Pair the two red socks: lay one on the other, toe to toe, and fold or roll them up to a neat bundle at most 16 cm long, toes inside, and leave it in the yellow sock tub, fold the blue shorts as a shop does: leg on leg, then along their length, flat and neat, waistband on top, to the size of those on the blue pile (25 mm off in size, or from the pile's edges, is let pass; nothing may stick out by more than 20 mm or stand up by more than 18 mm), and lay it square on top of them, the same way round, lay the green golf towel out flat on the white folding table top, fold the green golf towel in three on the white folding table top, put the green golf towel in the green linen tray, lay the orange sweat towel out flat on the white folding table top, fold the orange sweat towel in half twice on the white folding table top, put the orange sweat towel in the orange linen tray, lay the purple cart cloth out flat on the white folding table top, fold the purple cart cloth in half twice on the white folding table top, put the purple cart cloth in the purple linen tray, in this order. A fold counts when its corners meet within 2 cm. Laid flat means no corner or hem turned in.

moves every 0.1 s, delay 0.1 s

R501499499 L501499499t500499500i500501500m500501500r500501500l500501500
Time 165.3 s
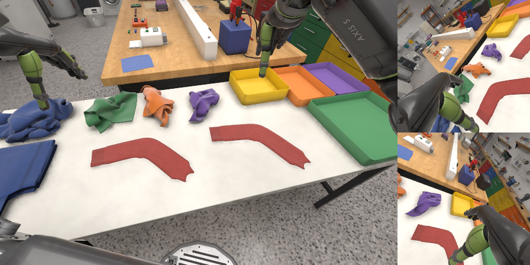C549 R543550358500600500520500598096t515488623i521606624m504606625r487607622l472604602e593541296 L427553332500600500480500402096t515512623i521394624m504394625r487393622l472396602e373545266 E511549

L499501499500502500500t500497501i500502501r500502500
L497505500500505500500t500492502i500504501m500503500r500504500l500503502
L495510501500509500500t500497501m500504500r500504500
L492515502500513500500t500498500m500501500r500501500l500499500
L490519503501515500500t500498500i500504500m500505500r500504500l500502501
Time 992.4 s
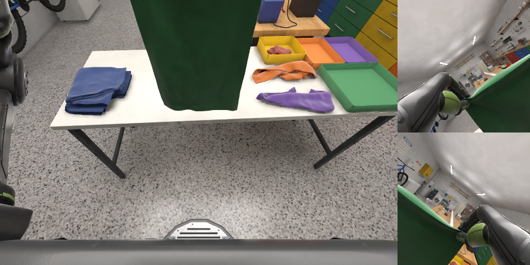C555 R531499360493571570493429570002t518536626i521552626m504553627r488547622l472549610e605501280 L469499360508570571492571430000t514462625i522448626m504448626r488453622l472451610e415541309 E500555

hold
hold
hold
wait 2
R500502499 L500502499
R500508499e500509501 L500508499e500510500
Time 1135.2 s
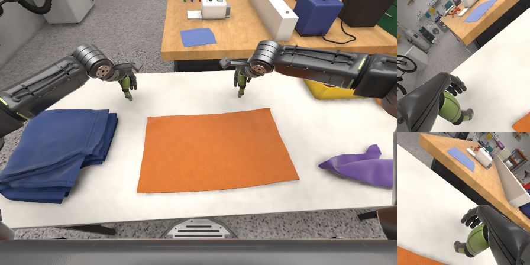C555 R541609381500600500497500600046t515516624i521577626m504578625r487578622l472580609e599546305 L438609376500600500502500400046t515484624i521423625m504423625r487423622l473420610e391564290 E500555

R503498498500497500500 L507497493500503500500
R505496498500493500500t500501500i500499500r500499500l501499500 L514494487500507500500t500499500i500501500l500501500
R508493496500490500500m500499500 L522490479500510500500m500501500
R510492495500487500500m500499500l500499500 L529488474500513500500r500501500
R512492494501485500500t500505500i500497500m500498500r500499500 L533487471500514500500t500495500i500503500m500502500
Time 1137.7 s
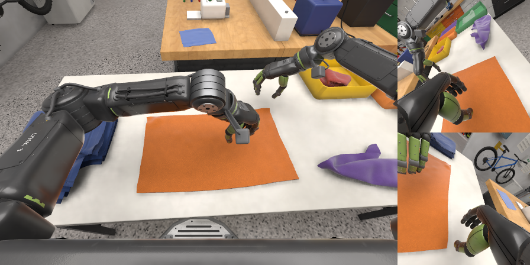C555 R565605370500600500406500535043t515518624i521575626m504576625r488576622l473578609e613552293 L534601318499600500408499460043t515482624i521425625m504424625r487424622l473421610e434566314 E500555

R505501495500488500500 L541502481500511499500
R506503495500487500500 L541506481501511499500e539498500
R506506495500487500500 L541510481501510500500e538487500
R505509495500488499500 L540513482500510500500e538485498
R504509495500488499500 L539515483500510499500e537496494
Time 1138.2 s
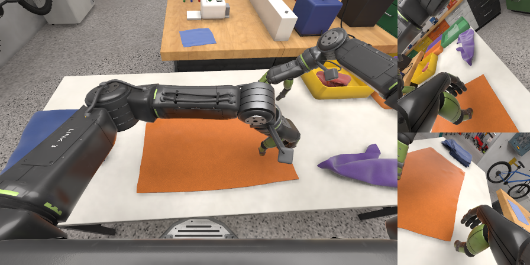C555 R569608367499600501401499511043t515518624i521575626m504576625r488576622l473578609e611555295 L557605309499600500402499480043t515482624i521425625m504424625r487424622l473421610e456565314 E500555

R504509496500489500500 L535515485500508499500
R504507496500491500500 L530513488500506499500
R502504497500494500500 L522509491500505499500
R500503498500496499500 L513505494
L506502497500501499500
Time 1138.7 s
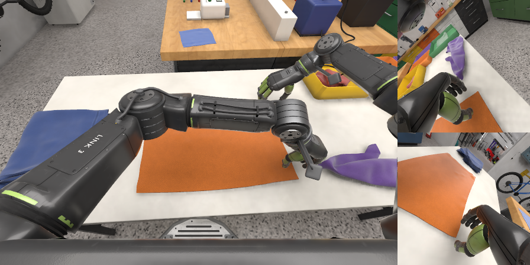C555 R571612366499600500400499495043t515518624i521575626m504576625r488576622l473578609e607557298 L574612302499600499400499493043t515482624i521425625m504424625r487424622l473421610e473566310 E500555

R499499499
R500498499500500500500
hold
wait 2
R498499499 L498499499
R497499499 L497499499
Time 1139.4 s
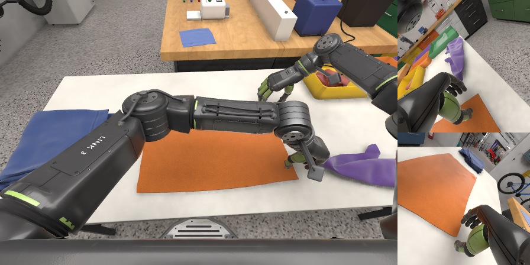C555 R571613366500600500400500493043t515518624i521575626m504576625r488576622l473578609e607557298 L575613302500600499400500494043t515482624i521425625m504424625r487424622l473421610e475566309 E500555

hold
hold
hold
R499500497 L499500499
R498501494 L500502498501500500500
R497503492 L501505498
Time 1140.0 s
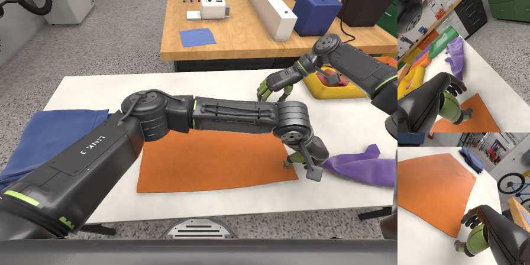C555 R571613366500600500400500493043t515518624i521575626m504576625r488576622l473578609e607557298 L574613302500600499400500494043t515482624i521425625m504424625r487424622l473421610e474566310 E500555

R497505492 L501506497
R498508493 L501508497
R498509494 L501509498
R498508496 L500508498
R499507498e499500501 L499507498
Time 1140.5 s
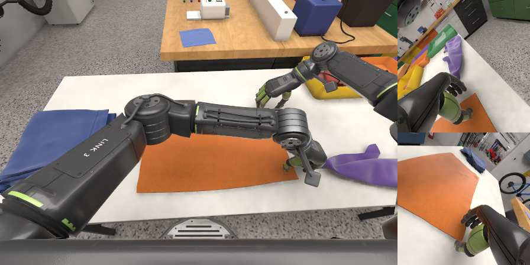C555 R570617362500600500400500493043t515518624i521575626m504576625r488576622l473578609e609559296 L575617301500600500400500494043t515482624i521425625m504424625r487424622l473421610e475569309 E500555

R499505498 L499505499
R499503499 L499504499
hold
hold
hold
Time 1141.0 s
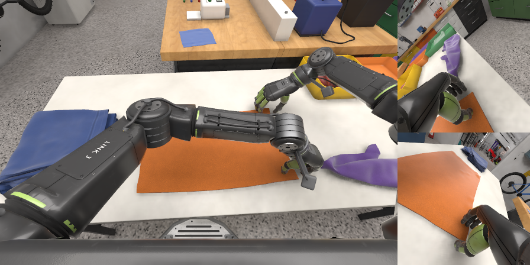C555 R570620362500600500400500493043t515518624i521575626m504576625r488576622l473578609e609560296 L575621301500600500400500494043t515482624i521425625m504424625r487424622l473421610e475570308 E500555

R499499498 L499499499
R499500498 L499500499
R499501499 L499501499
R499501499 L499502500
R499501499
R499501499 L499501499
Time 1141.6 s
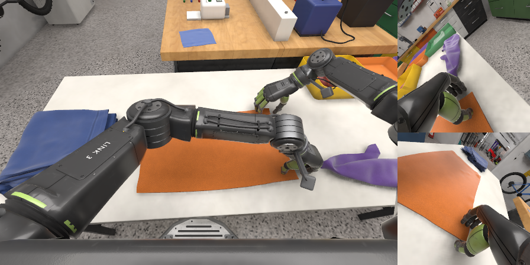C555 R569621362500600500400500493043t515518624i521575626m504576625r488576622l473578609e609560296 L576622301500600500400500494043t515482624i521425625m504424625r487424622l473421610e475571308 E500555

R499501499
hold
L499500499
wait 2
Rt500502500i500498500r500493500l500493500 Lt500498500i500501500m500501500r500506500l500507500
R497499499t500507499i500495499m500498500 L497500499t501493499i500504499m500502499
R496499499t500505500i500494500m500495500r500495500 L496500499t500495500i500505500m500505500l500503499
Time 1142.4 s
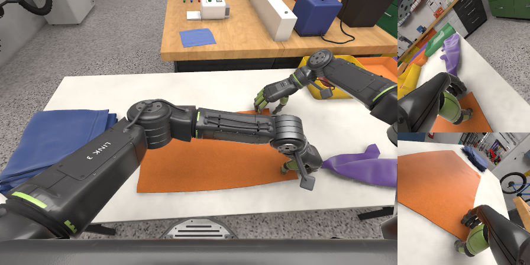C555 R570622362500600500400500493042t515518624i521575626m504575625r488575622l473577609e609561296 L576622301500600500400500494042t515482624i521425625m504424625r487425622l473423610e476571308 E500555

R496499499t500504500 L496500499i500505500l500502499
R496499499t500503500i500496500m500496500r500497500l500497500 L496500499t500497501m500504501r500504500l500504500
R496500499t500503500i500496500m500496500 L496500499t500497500i500504500m500505500
R496500499t500504500i500495500m500496500r500495500l500495500 L496500500t500497500i500504500m500505500r500505500l500505500
R496500499i500495500m500496500r500496500 L495501500t501496500i500504500m500505500r500504500l500504500
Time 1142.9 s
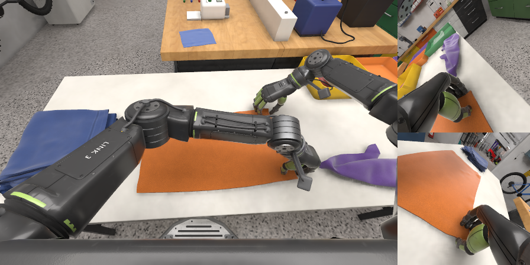C555 R568622362500600500400500493029t515525624i521568625m504569625r488568622l472570609e609561296 L574622301500600500400500494030t514475624i521431625m504430626r488432622l473430609e474571308 E500555

R496501499t500504500i500495500m500496500r500495500l500495500 L495501499i500505500m500505500r500505500l500505500
R497501499t500504500i500495500m500496501r500495500l500496500 L496501499t500497501i500505500m500505500r500504500l500504500
R497500499t500504500i500495500m500497501r500495500l500496500 L496501499t500495501i500505500m500505500r500505500l500505500
R497501499t500504500i500495500m500496501r500495500l500496500 L495501499t500497500i500505500m500505500r500504500l500504500
R496501499t500504500i500494500m500495500r500495500l500496500 L495501500t501496500i500505500m500505500r500505500l500505500
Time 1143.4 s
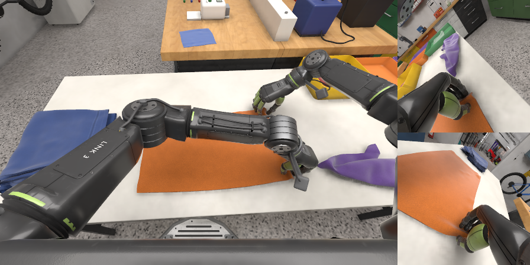C555 R566622362499600500400499493017t515530624i521561626m504562625r488561622l472563609e609561297 L573622301500600500400500494016t514469624i521438625m504438625r488439622l473437609e473572309 E500555

R497501499t500504500i500494500m500496500r500495500l500496500 L496501500t501496500i500505500m500505500r500505500l500505500
R498501499t500504500i500494500m500496500r500495500l500496500 L497501500i500505500m500505500r500505500l500505500
Rt499504500i500494499m500496500r500495500l500496500 Lt500497501i500505500m500505500r500505500l500505500
Rt499505500i500493499m500496500r500495500l500496500 Lt500496500i500506500m500506500r500506500l500505500
Rt499506500i500494499m500495500r500494500l501496500 Lt500495500i500507499m500506499r500506500l500505500
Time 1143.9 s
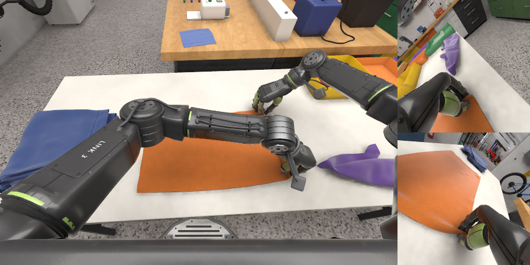C555 R565622362499600500400499493005t516534625i521553626m504556625r487553622l472557609e609561297 L571622301500600500400500494004t515463624i521444626m504445626r487446622l472444609e472572309 E500555

Rt499505499i500496499m500495500r500495500l501495500 L498502500t500496500i500508498m500507499r500505500l500505500
R500502499t500502499i500499499m500494500l500495500 Lt501493498i500506498m500504498
Rm500493499l500496500 Lt501487496i499510497m500506497
Rt500510497i499494498m500498498 Lt502481494i498513496m501507496
Rt501516496i499491498m500498498 Lt502481493m501508496
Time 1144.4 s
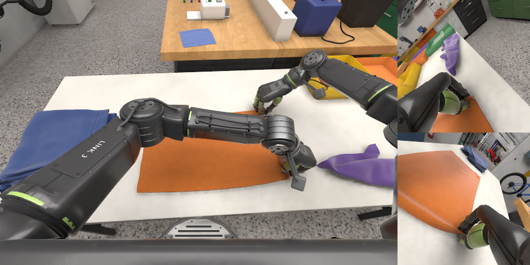C555 R565622362499600500400499493004t515533625i521552626m504552626r487547622l472550609e608561297 L571622301500600500400500494002t514463625i522446627m504447627r487452622l472451609e472572310 E500555

Rt501521493i499489496m500497497l500499500
Rt501520494 Lt502481493
hold
hold
R500497499t501521493 L497497500
R498491499 L496492500
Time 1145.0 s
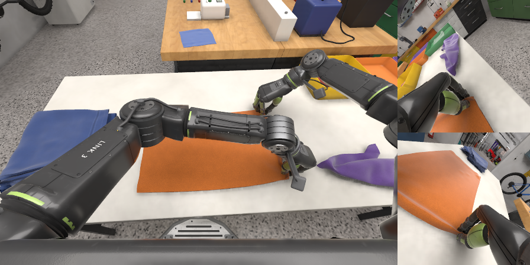C555 R565622362499600500400500493002t515534626i522550625m504552625r487547622l472549609e608561297 L571622301500600500400500494001t514463625i521446627m504447627r487452622l472451609e471572310 E500555

R496484499500501499500 L495485500
R494478499 L494479498
R492476498 L492477498
R490476498 L490476498
R489477498499500500500 L489477498
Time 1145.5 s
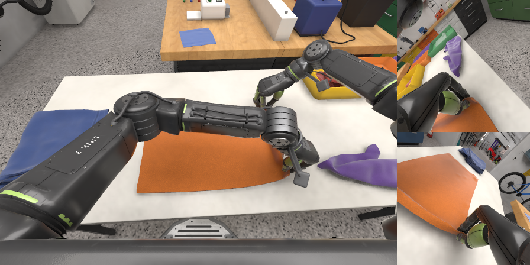C555 R563613362501600500400501494002t515534626i522550625m504552625r487547622l472549609e609558296 L569614301500600500400500494001t514463625i521446627m504447627r487452622l472451609e469568311 E500555

R488477498 L488478499
R486478498 L486479499500500499500e488482507
R484479498e497490504 L484478498e485475508
R483480498 L481479497500500499500e482479507
R482480498 L481481496500500498500e482481505
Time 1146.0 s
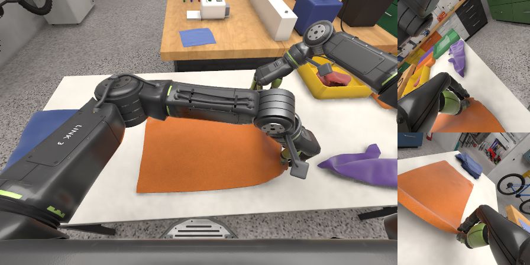C555 R556602361501600499400501494001t516534625i522550625m504551625r487547622l472549609e608552298 L562602300501600501400501493001t514463625i521446627m504447627r487452622l472451609e462558315 E500555

R482483497 L482484497500500498500e482480504
R484486498 L484487498e484485503
R488491498 L488491498500501499500e487494502
R492493498 L491493499
R496495498 L495495499
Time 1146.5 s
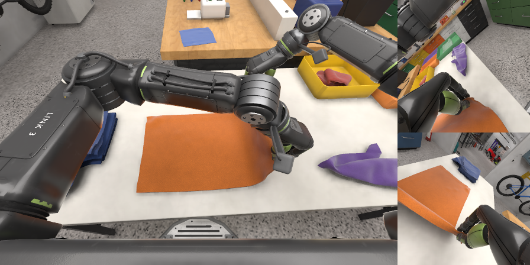C555 R548593360501600499400501494001t516534625i522550625m504551625r487547622l472549609e606548300 L554593299504600501400504494001t514463625i521446627m504447627r487452622l472451609e453549317 E500555

R498497499
hold
hold
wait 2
R494496498 L494496498500500499500
R487493498 L488493497500499498500
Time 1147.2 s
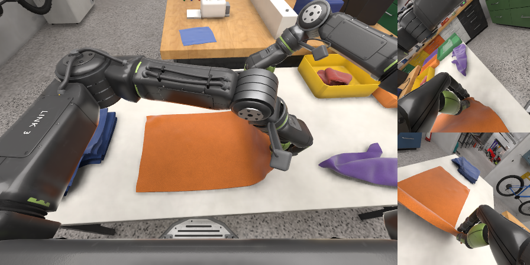C555 R547592360500600499400500494001t516534625i522550625m504551625r487547622l472549609e606548300 L552592299504600501400504494001t514463625i521446627m504447627r487452622l472451609e452548317 E500555

R480489497501500499500 L481490497500499498500
R475487496501499499500 L475488496500500498500
R472487496 L472488496500500497500
R470488496501500499500 L470489496500500497500
R470490496e485491510 L469490496500500497500
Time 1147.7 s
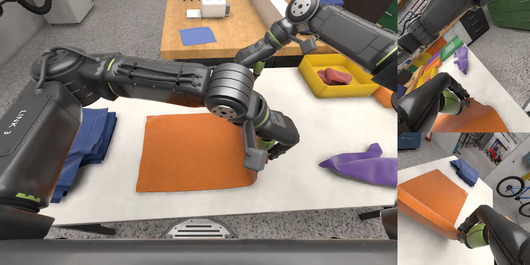C555 R536587359501600500400501493001t516534625i522550625m504551625r487547622l472549609e602546303 L542587298509600501401509493001t514463625i521446627m504447627r487452622l472451609e441548317 E500555

R470492496500500499500 L469492496500500497500
R470494496500500499500 L470495496500500497500
R469496496 L469497496500500497500
R469499496500500499500i498491497 L469499496500500498500
R469501496 L469500496500500498500e464503485
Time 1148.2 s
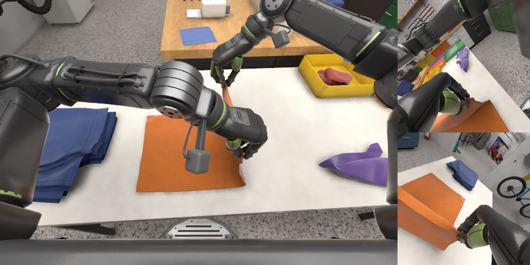C555 R520583357503600501400503494001t516534626i522550625m504551625r487547622l472549609e593542308 L526583296515599501401515493001t514463625i521446627m504447627r487452622l472451609e422549313 E500555

R469502496501500498500 L468502496500500497500e461504481
R469503496 L468504496500500497500
R469505496500500499500 L468506496500500497500
R470504497500500499500 L469505497500500497500
R471505497501500498500e475497507 L469506497500500497500
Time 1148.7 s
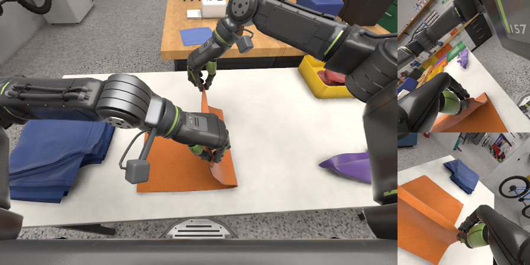C555 R504585356506600501400506494001t515536625i520551626m504551625r487547622l472549609e582542313 L509586295521598502402521493001t514463625i521446627m504447627r487452622l472451609e401553301 E500555

R472506497e476496506 L470507497500500498500
R472506497501500499500 L471508496500501498500
R473508497500500498500 L473509497500501497500
R474511497 L473512498500500497500
R475514497501500499500 L473515498500500498500i499513495
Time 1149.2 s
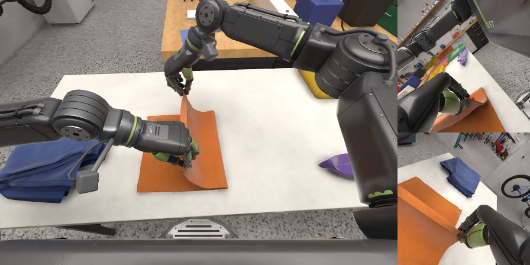C555 R488590355510600501401510494001t515535625i520551626m504551625r487547622l472549609e568542316 L493590294526596502404526494001t514463625i521446627m504447627r487452622l472451609e383556282 E500555

R476517496501500499500 L475517496500500498500
R476518496500500498500 L476519496500500498500
R477519497 L476520496500500498500
R478520497501500499500 L477520497
R479520498501500499500e474507499 L479520498
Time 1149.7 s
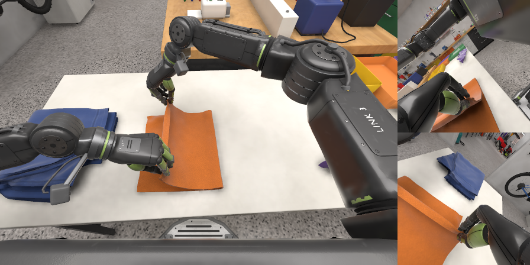C555 R474599353513599501401513494001t515535625i520551626m504551625r487547622l472549609e555547317 L479600292531595502405531493001t514462625i522446627m504447627r487452622l472451609e373557261 E500555

R480520497501500499500 L480520498500500500500
R484518498501500499500 L483519498
R488516498 L487517498
R491512499500500499500 L491513499
R494508499 L495508499
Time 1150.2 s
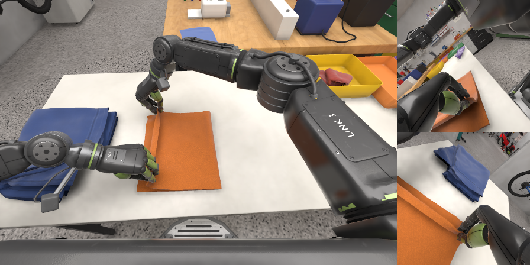C555 R464610353515599501401515494001t515535625i520551626m504551625r487547622l472549609e544551316 L468611292531595502405532493001t514462625i522446627m504447627r487452622l472451609e370555251 E500555

R498503499 L498503498
hold
R501499499 L501499499
hold
hold
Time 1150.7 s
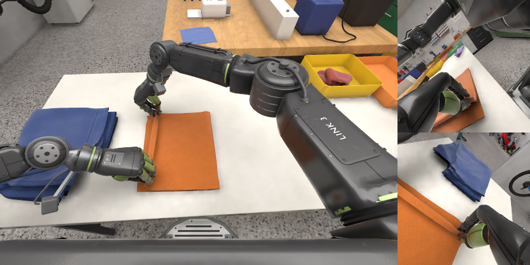C555 R462612353516599501401516494001t515535625i520551626m504551625r487547622l472549609e541553315 L466613292531595502405531493001t514462625i522446627m504447627r487452622l472451609e370555250 E500555

R500501498 L501501499
R500503498 L501502499
R500505498 L501504500
R500507499 L500506500
R500507499 L500506500501501500500
R500506499e497510498 L500505500
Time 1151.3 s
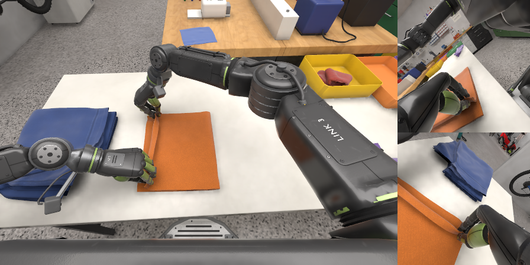C555 R462615353516599501401516494001t515535625i520551626m504551625r487547622l472549609e540554315 L466615292531595502405531493001t514462625i522446627m504447627r487452622l472451609e370556250 E500555

R500505498 L500503499
R501503498 L500502499
R501501499
hold
hold
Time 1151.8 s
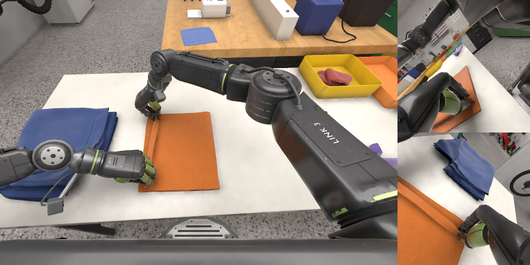C555 R462618352516599501401516494001t515535625i520551626m504551625r487547622l472549609e540557315 L466617292531595502405531494001t514463625i522446627m504447627r487452622l472451609e370556251 E500555

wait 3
R502499499 L503500499
R503499499
hold
L502499499
hold
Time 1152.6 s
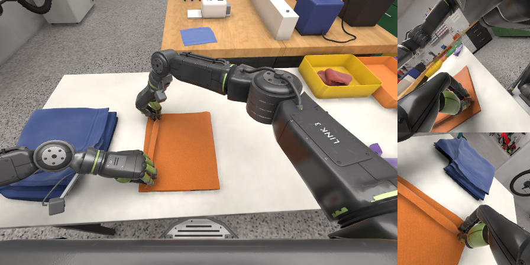C555 R462618352516599501401516494001t515535625i520551626m504552625r487547622l472549609e540557315 L466618292531595502405531494001t514463625i522446627m504447627r487452622l472451609e371557251 E500555

hold
R500499499500500502500t501516495i500493497m501498499r500502500l500502500 L500499499500500501500t502485495i499510496m500505497r500499500l500498500
R499498499500500503500t501508497i501500499m500502500r500507500l500506500 L499499499500500503500t501493498i499503498m500501498r500495500l499495500
R498498499500500503500t500498499i501509500m500509500r499517502l500511500 L498499499499500504500t501504499i499493499m500493498r500488500l500488500
R497498500499500504500t500500499i500505499m500505500r500509500l500509500 L497499499499500505500t501501499i499498498m500497498r500493499l500494500
R497498500499500506500t500489499i499514498m500514500r501510500l500514500 L496499499500500506500t501511499i499488498m500488498r501491499l500489500
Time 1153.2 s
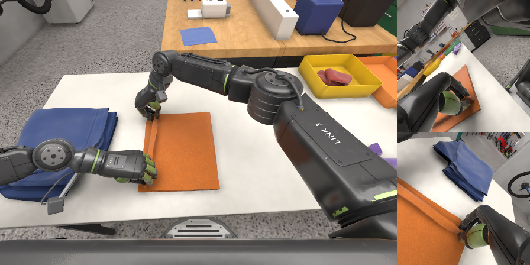C555 R461618352512599501401512493006t515536624i521556626m504557625r487558623l472556609e541558315 L465618292527596501404527494005t515463624i521443626m504443625r487445622l472443609e370556251 E500555

R496498500500500506500t500494500i500506500m500505501r501503499l500507500 L496499499500500506500t500505500i500495500m500495500r500494500l501494500
R496498499500500506500t500486500i500513500m500512500r500508499l500511501 L496498499500500507500t500513500i500487500m500488500r500486500l500488500
R496498499500500506500t500495500i500504501m500504500r500507499l500506500 L496498499500500507500t500505501i500495501m500495501r500492500l501492500
R497498499500501506500t500490500i500510500m500510500r500510500l500512500 L497499499499500506500t500510500i500490500m500490500r500490500l500488500
R497499499500500505500t500498500i500503500m500503500r500506500l500505500 L497499500499500505500t500503500i500497500m500497500r500496500l500495500
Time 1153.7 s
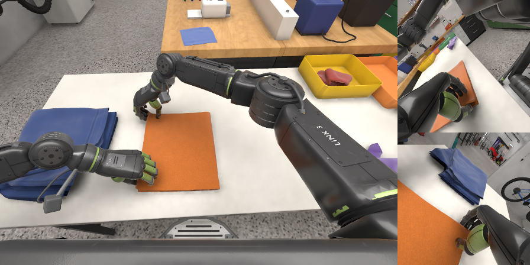C555 R458617353501600500400501494031t515524624i521570625m504569625r488568621l472570609e543561315 L462618292515599501401515494029t515475625i521431625m504431625r488431621l472430609e371556252 E500555

R498499499500500503500t500493500i500507500m500507500r500509500l500508500 L498499500500500503500t500507500i500494500m500493500r500492500l500492500
R499499499500500502500 L499499499500500502500r500495500
Rm500504500
Lm500499500
R501498499
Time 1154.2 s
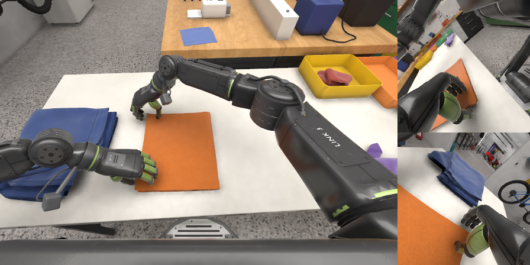C555 R457618353496600500400496494045t515517624i521577626m504577625r488578621l472579609e544563315 L461618292511599500401511494043t515482625i521424625m504424625r488424622l472421610e371556253 E500555

hold
R501497499 L501498499
R500491500500501500500 L500491499500499501500
R500482500t500501500i500499500m500499500r500499500l501499500 L499482499500498502500
R500477501500502500500 L499477501501497502500
R502476502499504500500 L499476503500496502500
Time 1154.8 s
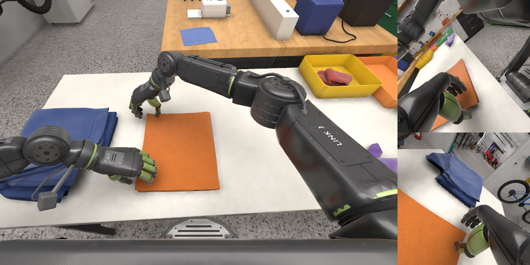C555 R456614353496600500400496494045t515517624i521577626m504577625r488578621l472580609e544561315 L460614292510600500401510493044t515483625i521424625m504424625r487424622l472421610e370554252 E500555

R508480504499507499500 L501478509500493502500
R516485507500510499500i500499500r500499500e517485504 L502483517500490502500
R526488511500512499500e526486504 L502487524499488503500
R535489514500514499500e533487503 L502488531499486503500l500501500e505501520
R542491515500517499500e538488501 L503490537500485502500e506500523
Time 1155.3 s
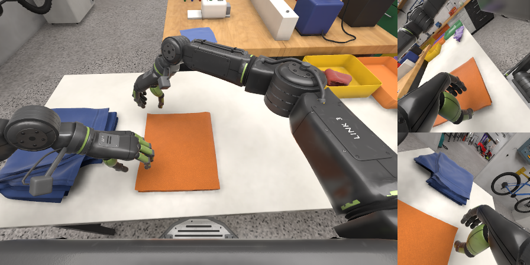C555 R465604358498600500401498512043t515517624i521575626m504576625r488576621l473579609e556552317 L460603301505600501403505475044t515483625i521424625m504424625r487423622l472421610e372553257 E500555

R545491517500518499500l500499500e538487499 L502490541500484502500t500499500m500501500
R547494517500518499500t500501500m500499500e536489497 L502493543499483503500
R547494517500518499500e535490495 L502493545500482502500
R544494518499519500500e530490494 L503494546500482501500
R540497517499519500500 L503496544500483501500
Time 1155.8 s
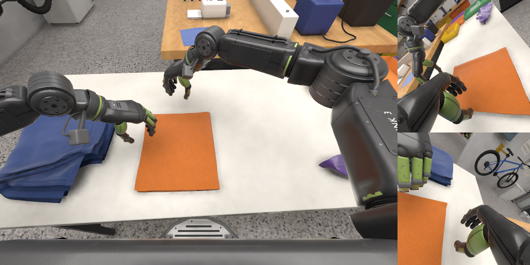C555 R487601366499600500409499542043t515518624i521575626m504575625r488576621l473578609e572547316 L460600322501600500414501448043t515482625i521424625m504424625r488423622l472422610e376554269 E500555

R533497516500517499500 L503497541500484501500
R527499516500516499500 L502498539501484501500
R523499515500516500500 L503499537501484501500
R522500515500516500500 L505500537501485500500
R521500515500515500500 L507501536501486500500e518500523
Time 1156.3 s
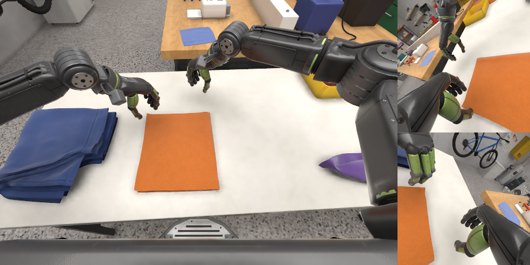C555 R504600376500600500428500570042t515518624i521575626m504575625r488576621l473578609e582544313 L461599345500600499435499424043t515482625i521424625m504424625r488423622l472422610e383556283 E500555

R520501515500515500500 L507502536501485501500
R519502515501515499500 L507502537501485501500
R517503515501515499500e496496501 L508503537501486500500
R515503515500515500500e494497502 L509504537501486500500
R514503515500516500500 L510506537501485500500
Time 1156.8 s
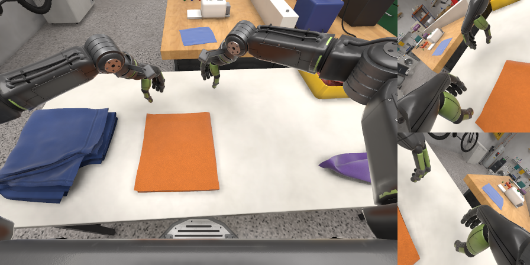C555 R514602385500600500451500587042t515518624i521575626m504575625r488576621l473578609e582542313 L464600366500600500458500409043t515482625i521424625m504424625r488423622l472422610e395557296 E500555

R512504515500515500500 L511506538501485500500
R511506514500515500500 L511509537500486501500
R509505513501514500500 L510508533501487501500
R506505511501511499500 L509506528501489500500
R504504508500508499500 L507504520501492500500
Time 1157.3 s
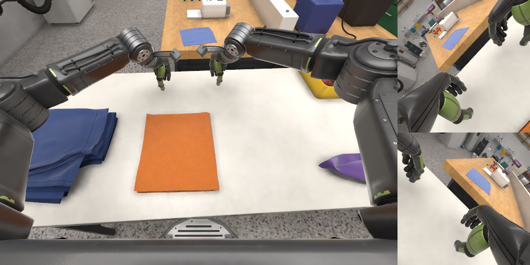C555 R520605393499600500478500598042t515518624i521575626m504575625r488576621l473578609e578543314 L470605386500600499484499401042t515482625i521424625m504424625r488423622l472422610e412559307 E500555

R502502504500505500500 L504502513501495500500
R501501501500503500500 L502501506
hold
hold
hold
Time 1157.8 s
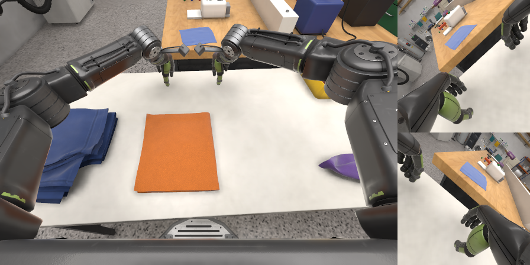C555 R521607396500600499487501599042t515518624i521575626m504575625r488576621l473578609e575545315 L472607393500600500492500400042t515482625i521424625m504424625r488423622l472422610e419560310 E500555

hold
hold
R499498499 L499499499
hold
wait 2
B497501500
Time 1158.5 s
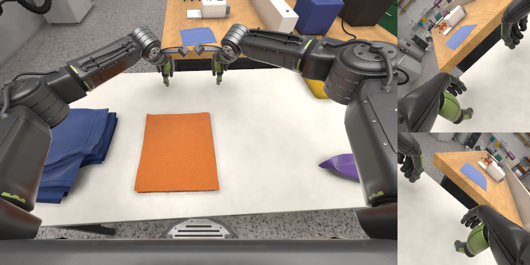C555 R521607396500600499487501599042t515518624i521575626m504575625r488576621l473578609e575544315 L472607393500600500492500400042t515482625i521424625m504424625r488423622l472422610e419560310 E500555

B488505500
R500498497 B474510500
B461515500
B452518501
B448520501
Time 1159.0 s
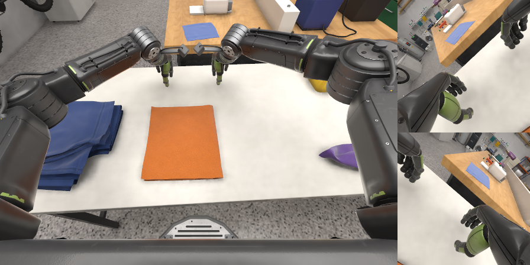C555 R521607395500600499487501599042t515518624i521575626m504575625r488576621l473578609e576544316 L471607392500600500492500400042t515482625i521424625m504424625r488423622l472422610e419559311 E500555

B449519500
R500502502500500500500 B455517500
B466513500
R502502502 B479508500
hold
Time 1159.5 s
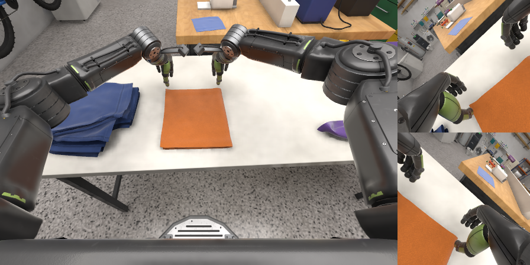C555 R521606397500600500487500599042t515518624i521575626m504575625r488576621l473578609e575545318 L472606395500600500492500400042t515482625i521424625m504424625r488423622l472422610e421560313 E500555

hold
hold
hold
hold
hold
